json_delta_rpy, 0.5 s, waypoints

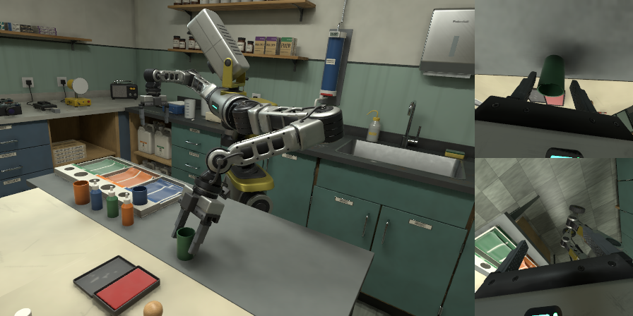R 330 -290 163, -4 8 -100, -91 -41 0, 109. L 293 529 47, 39 17 -91, -41 91 0, 67. Base. Camera 380 1145 466, -30 -90 -31, -95 29 7

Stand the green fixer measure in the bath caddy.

{"right": {"position": {"x": 0.0, "y": 0.0, "z": -0.6}}, "left": {"position": {"x": 1.1, "y": -0.9, "z": -6.6}, "rotation": {"roll": 0.0, "pitch": 0.1, "yaw": 0.0}, "grip": 0.60}, "base": {"forward": -0.2, "left": 0.0, "turn_left": 0.0}}
